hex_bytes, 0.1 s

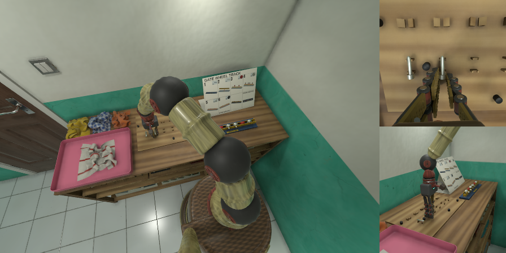R -240 892 483, 0 100 -1, 96 0 27, 13. Base. Camera 931, 0 85 52, 100 0 0

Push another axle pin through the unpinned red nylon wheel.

8008007E7800800800EC0800800800
